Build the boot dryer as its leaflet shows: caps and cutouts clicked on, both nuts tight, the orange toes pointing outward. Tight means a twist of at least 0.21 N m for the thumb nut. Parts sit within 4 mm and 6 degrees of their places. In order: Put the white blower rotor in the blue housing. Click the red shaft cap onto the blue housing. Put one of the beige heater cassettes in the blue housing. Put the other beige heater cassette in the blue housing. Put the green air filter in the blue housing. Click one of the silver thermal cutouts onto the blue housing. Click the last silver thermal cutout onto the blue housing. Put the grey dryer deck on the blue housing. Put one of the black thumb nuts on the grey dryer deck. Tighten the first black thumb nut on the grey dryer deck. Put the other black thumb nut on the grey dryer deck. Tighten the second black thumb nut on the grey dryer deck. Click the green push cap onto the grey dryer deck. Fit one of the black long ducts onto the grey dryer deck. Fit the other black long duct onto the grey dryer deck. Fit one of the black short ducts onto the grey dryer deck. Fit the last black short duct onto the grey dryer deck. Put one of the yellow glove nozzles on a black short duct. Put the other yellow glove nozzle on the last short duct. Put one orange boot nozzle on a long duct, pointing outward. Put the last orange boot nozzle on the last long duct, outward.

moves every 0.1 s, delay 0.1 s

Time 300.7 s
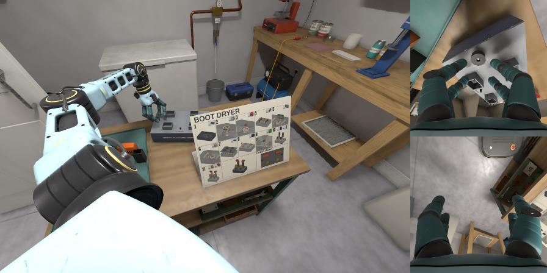C549 R604570244497600500425498567112t519434631i519566631m481566631r481434631e594506168 L443621390524596488546500589038t519527631i519473631m481473631r481527631e416559321 E542548

L500498502500474500500
L500499501501473500500
L500499501501473500500
L500499501500473500500
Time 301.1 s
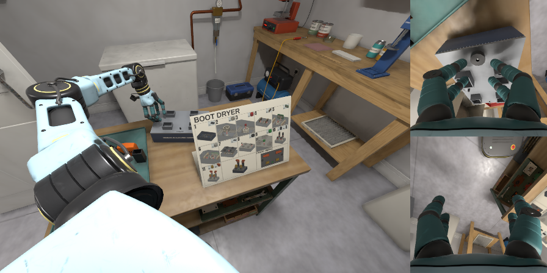C549 R604570244497600500425498567112t519434631i519566631m481566631r481434631e594506168 L443621391526597495519500598038t519527631i519473631m481473631r481527631e414552320 E542548

L499499501500474499500
L499499501500474499500
L499499501500474500500
L499498501500473500500
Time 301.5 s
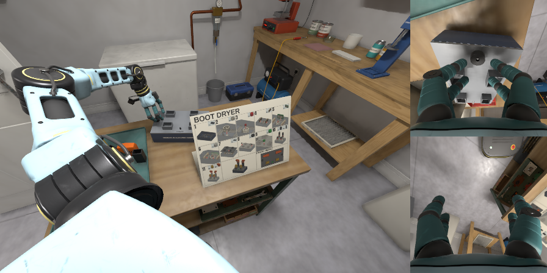C549 R604570244497600500425498567112t519434631i519566631m481566631r481434631e594506169 L443621392526596503491499600038t519527631i519473631m481473631r481527631e413544319 E542548

L499498501500473500500
L499499501500473500500
L498499501500474500500
L498499501500474500500
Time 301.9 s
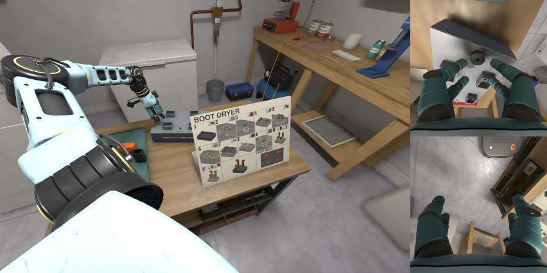C549 R604570244498600500425498567112t519434631i519566631m481566631r481434631e594506169 L442621394524596510462500593038t519527631i519473631m481473631r481527631e413539318 E542548

L498499501501474500500
L498499501501473500500
L497499500500473500500
L497499500500474500500
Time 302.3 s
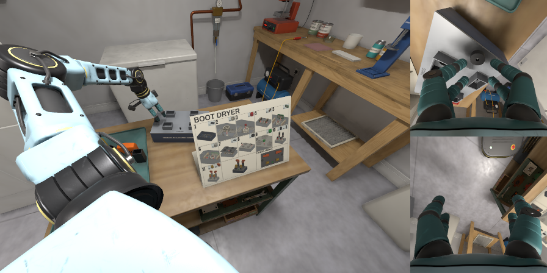C549 R604570244498600500425498567112t519434631i519566631m481566631r481434631e594506169 L441621395520596517437499578038t519527631i519473631m481473631r481527631e414535318 E542548

L497498501500474500500
L498499500500474500500
L498498500500473500500
L497499500500473500500
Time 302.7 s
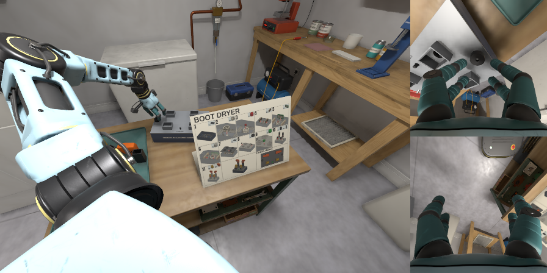C549 R604570244498600500425498567112t519434631i519566631m481566631r481434631e594506169 L440621395514596522418499557038t519527631i519473631m481473631r481527631e416531318 E542548

L497499500500474500500
L497499500500474500500
L497499500500474500500
L497499499501473500500
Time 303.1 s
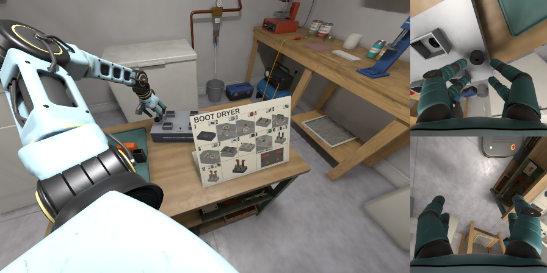C549 R604570244498600500425498567112t519434631i519566631m481566631r481434631e594506169 L439621396508597525405499531038t519527631i519473631m481473631r481527631e420527319 E542548

L497499498500473500500
L498499498501474500500
L498501498500474500500
L497503498500474500500
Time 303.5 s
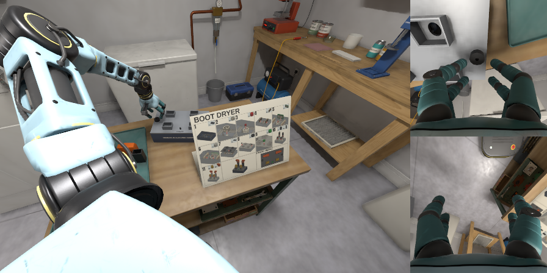C549 R604570244498600500425498567112t519434631i519566631m481566631r481434631e594506169 L438621396500596526400499502038t519527631i519473631m481473631r481527631e425522321 E542548

L497504498500473500500
L497505498500473500500
L498506498500473500500
L497506497500474500500
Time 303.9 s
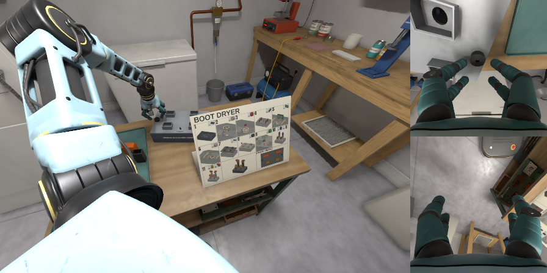C549 R604570244498600500425498567112t519434631i519566631m481566631r481434631e594506169 L437622396492596525404499474038t519527631i519473631m481473631r481527631e432520324 E542548

L497505497500474500500
L498503497500474500500
L498502497500475500500
L499501498500481500500
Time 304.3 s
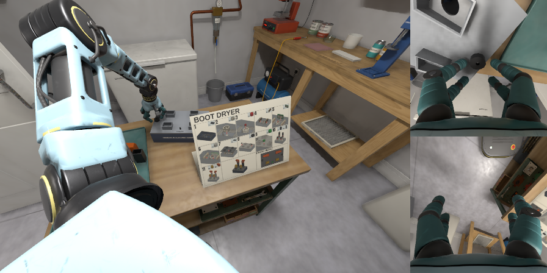C549 R604570244498600500425498567112t519434631i519566631m481566631r481434631e594506168 L435624395486596522415499447038t519527631i519473631m481473631r481527631e438520326 E542548

L499500498
hold
hold
hold
